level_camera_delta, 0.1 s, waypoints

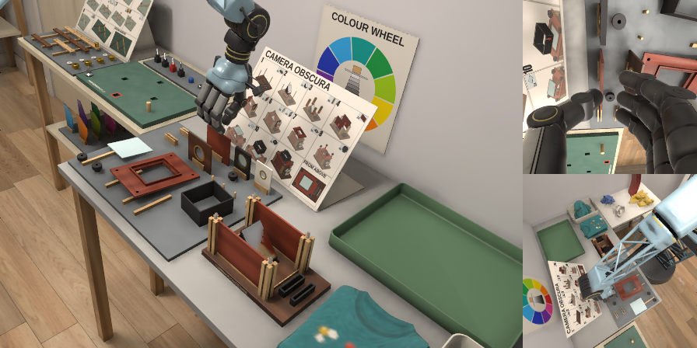R -48 622 1082, -17 98 2, -70 -11 -70, 18, tips 0 -22 176, 30 20 178, 0 20 178, -30 20 178. Camera 768, 6 59 81, 100 -10 0

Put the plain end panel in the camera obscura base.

R498511515501501499499t500500500m500500500r500501500
